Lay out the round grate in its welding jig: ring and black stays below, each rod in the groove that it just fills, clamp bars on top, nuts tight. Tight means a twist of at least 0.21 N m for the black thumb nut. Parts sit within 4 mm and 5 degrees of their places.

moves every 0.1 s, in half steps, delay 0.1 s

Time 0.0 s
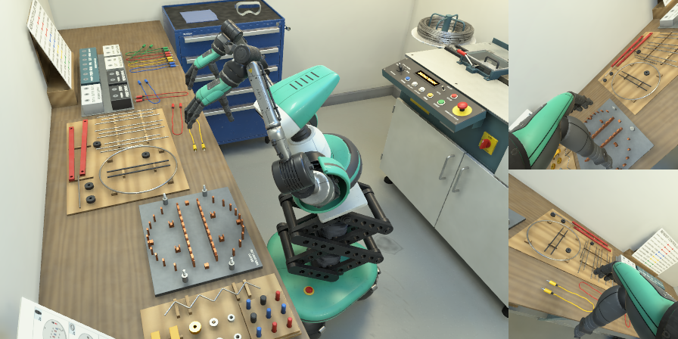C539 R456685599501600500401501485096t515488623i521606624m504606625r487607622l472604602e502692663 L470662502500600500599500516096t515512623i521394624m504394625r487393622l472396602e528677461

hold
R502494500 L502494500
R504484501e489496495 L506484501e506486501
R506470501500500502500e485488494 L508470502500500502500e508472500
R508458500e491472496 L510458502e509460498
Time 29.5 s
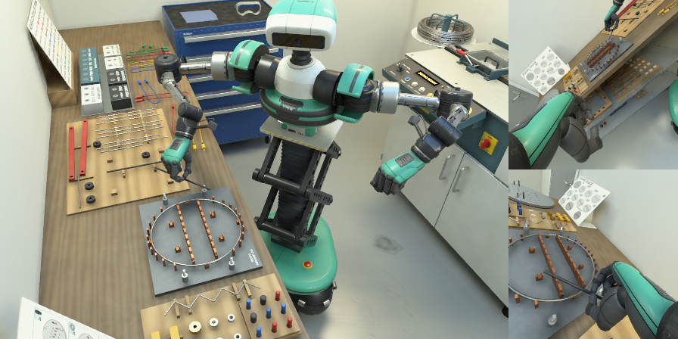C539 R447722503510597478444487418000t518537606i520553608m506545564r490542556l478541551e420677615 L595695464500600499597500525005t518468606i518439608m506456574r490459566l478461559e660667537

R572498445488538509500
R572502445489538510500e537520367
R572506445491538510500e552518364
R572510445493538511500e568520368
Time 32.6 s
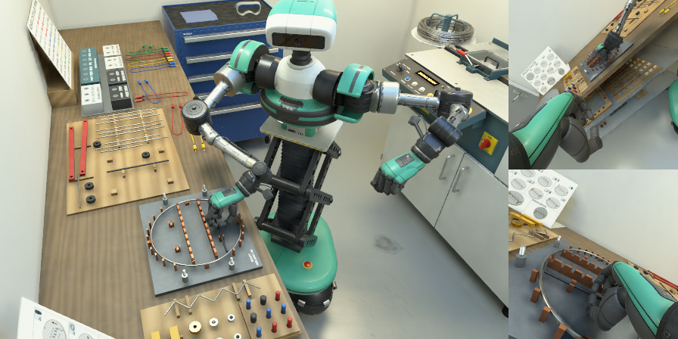C539 R474739469473591469411464471000t518536606i519553608m506545564r490543557l478541551e453693555 L595695464500600500597500525005t518468606i518439608m506456574r490459566l478461559e660667537

Rt500495501i499506500m500500502r500499502l500499501
Rt500496500i499507500m500501504r500500503
Rt499499500m500500505r500498506l501498505
Rm500500504r500499503
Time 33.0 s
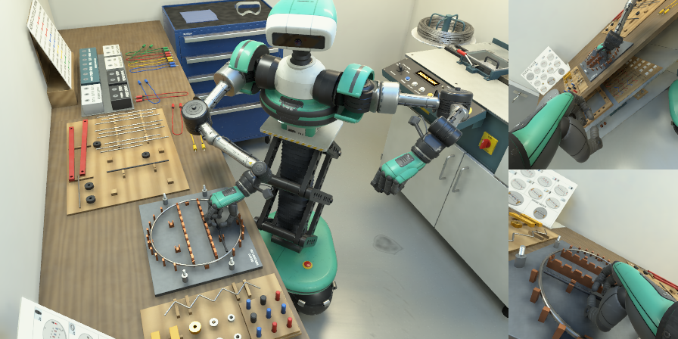C539 R474739469473591469411464471004t518532607i518558608m506545566r490542558l478541552e453693555 L595695464500600500597500525005t518468606i518439608m506456574r490459566l478461559e660667537

Rm500498505r500499502
Rr500500502l500500502
Rm500499504l500500502
Rr500500502
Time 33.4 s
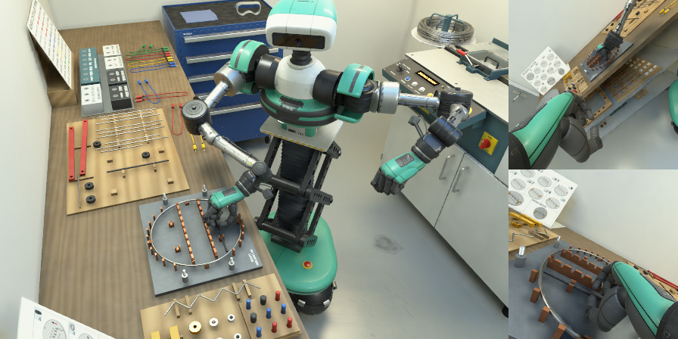C539 R474739469473591469411464471003t518533606i518561608m506543572r490541563l479539557e453693555 L595695464500600500597500525005t518468606i518439608m506456574r490459566l478461559e660667537

Rr500500502l500500502
Rm500501501
R500496500l500500502
R500484500r500499501
R498466501500498500500
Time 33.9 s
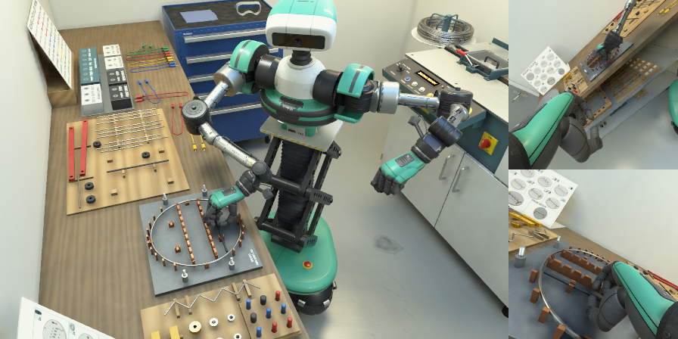C539 R474737469473591469411464471004t518533606i518561608m507544574r490541565l478539560e453692555 L595695464500600500597500525005t518468606i518439608m506456574r490459566l478461559e660667537

R492440508503484497500r500499501
R479422518508468494500e435456540
R454432539510458494500e411454574
R431458560512456494500e401466607
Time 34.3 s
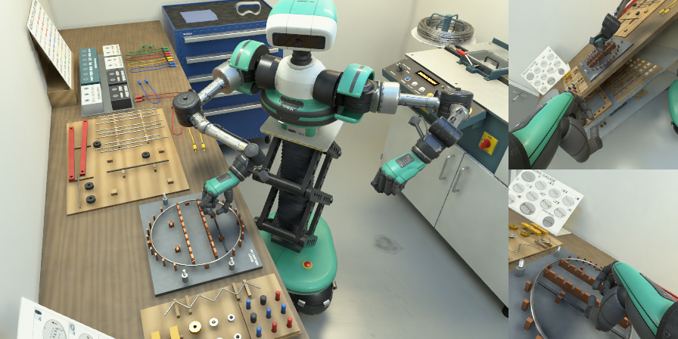C539 R471725471481593468416467457004t518533606i518561608m507544574r490540566l478539560e445687559 L596695464500600500597501525005t518468606i518439608m506456574r490459566l478461559e660667537

R420482572512454494500e406476632
R417494573511454496500e420478644
R419500576513454497500
R419502574513452497500
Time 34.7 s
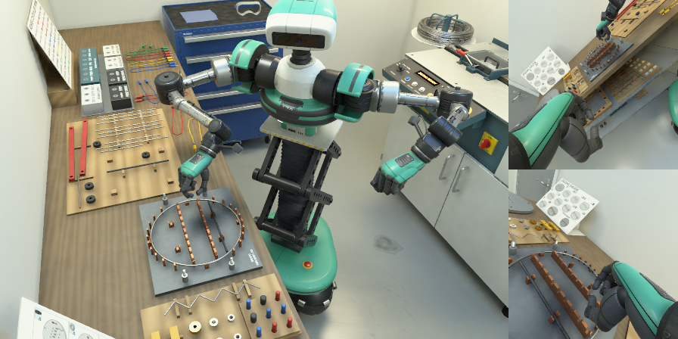C539 R455722487493596472435475429004t518533606i518561608m507544574r490540566l478539560e426680585 L595695464500600500597500525005t518468606i518439608m506456574r490459566l478461559e660666537

R417500573513452499500
R417500573513454499500
R417500573514454501500
R418498571514454501500
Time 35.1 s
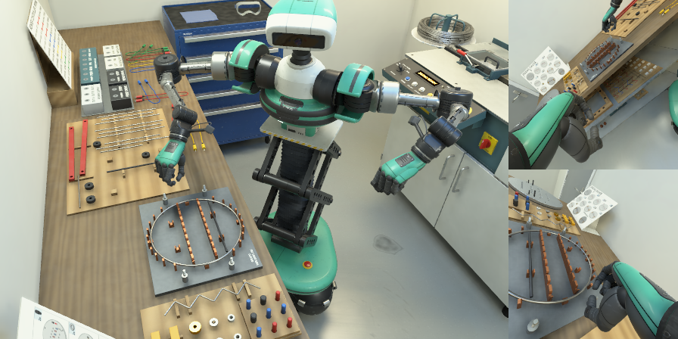C539 R438722503502598481463483409004t518533606i518561608m507544574r490540566l478539560e420676613 L595695464500600500597501525005t518468606i518439608m506456574r490459566l478461559e660666537

R418498571512454503500
R418500571512454503500
R418504571511454505500
R420508570511454507500
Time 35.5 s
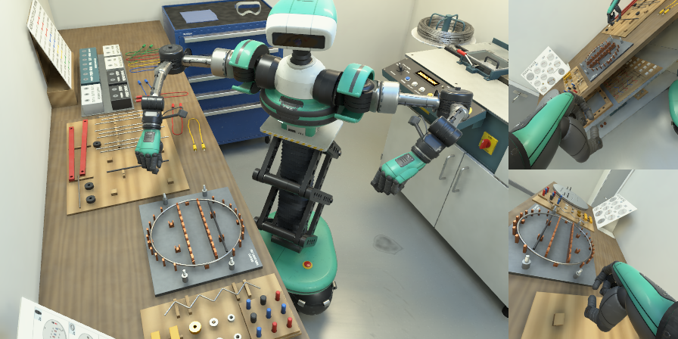C539 R421722518505599491496491400004t518533606i518561608m507544574r490540566l478539560e422673630 L595695464500600500597501525005t518468606i518439608m506456574r490459566l478461559e660666537

R425516567511456507500 L500500500
R435524559509460506500
R453526543507468506500
R469522528505478503500
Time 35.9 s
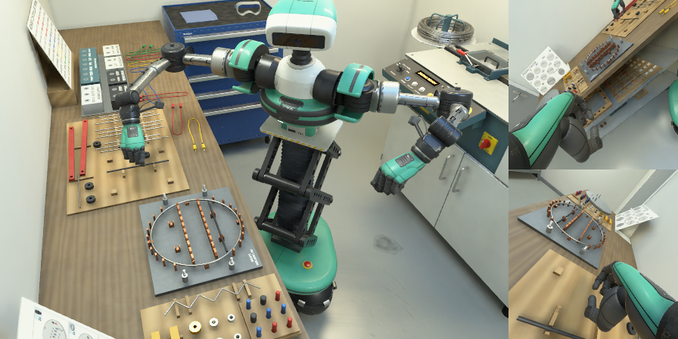C539 R405725532502600498527497404004t518533606i518561608m507544574r490540566l478539560e423673634 L595695464500600499597500525005t518468606i518439608m506456574r490459566l478461559e660666537

R482518516503486503500
R489512512
R494506507501498502500
R495502505
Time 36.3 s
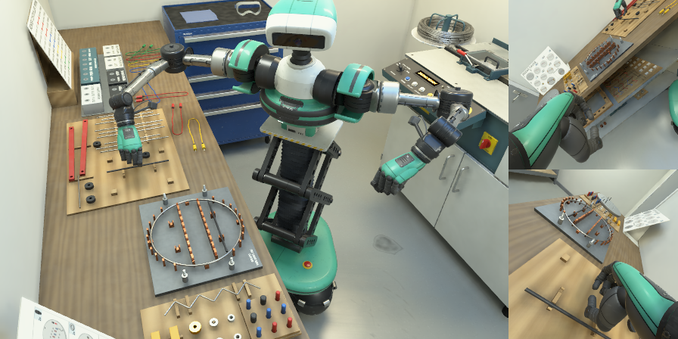C539 R402729535500600500535499406004t518533606i518561608m507544574r490540566l478539560e423674633 L595695464500600500597500525005t518468606i518439608m506456574r490459566l478461559e660666537

hold
hold
R500500500
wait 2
R497508512510500494500
R494516525519502490500
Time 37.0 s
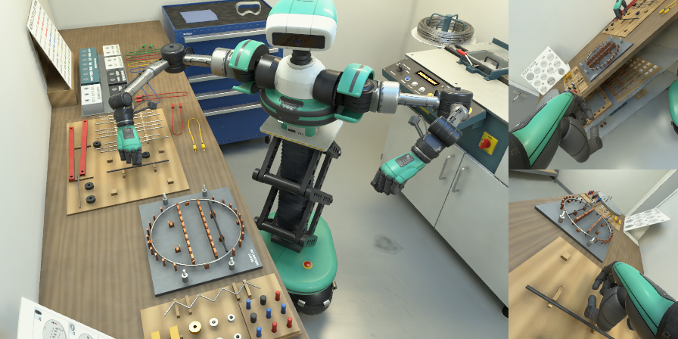C539 R401729536500600500535500406004t518533606i518561608m507544574r490540566l478539560e423674634 L595695464500600500597500525005t518468606i518439608m506456574r490459566l478461559e660666537

R492522535525504487500
R491528537530506486500e494498480
R492534527528504486500
R494534515521502490500
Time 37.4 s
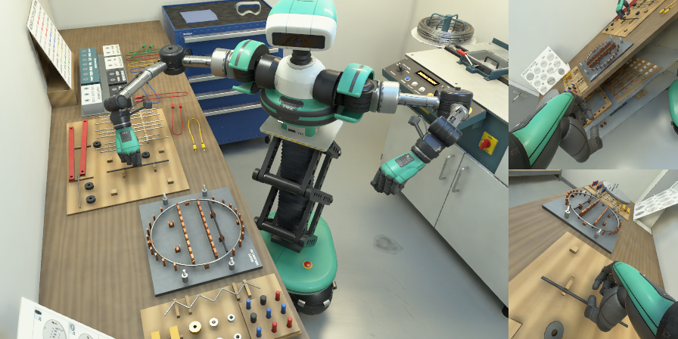C539 R400735544510598520533515407004t518533606i518561608m507544574r490540566l478539560e422674628 L595695464500600499597500525005t518468606i518439608m506456574r490459566l478461559e660666537

R499532506512502494500
R500520502
R500512500
R500506500
